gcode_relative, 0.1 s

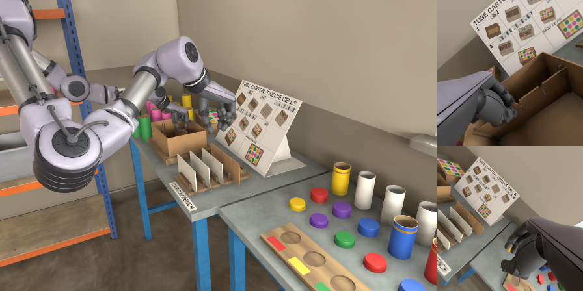R 438 -381 1074, 1 1 -100, 100 -1 1, 21, tips 15 29 124, 22 65 125, 5 65 125, -11 40 66, -27 37 60. L 678 157 856, 6 -3 -100, -97 25 -7, 1, tips 15 -38 124, 21 -54 125, 5 -54 125, -12 -43 55, -28 -40 51. Base. Camera -69 -1011 1374, 58 71 -40, 76 -64 -4

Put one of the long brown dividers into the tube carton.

T1 G91 G1 X0.0 Y0.0 Z0.0 A0.0 B0.0 C0.0 S20.7
T2 G91 G1 X0.0 Y0.0 Z0.0 A0.0 B0.0 C0.0 S2.9
T2 M100 (thumb) -0.1 1.6 0.0
T2 M100 (index) 0.0 -1.4 0.0
T2 M100 (middle) 0.0 -1.3 -0.1
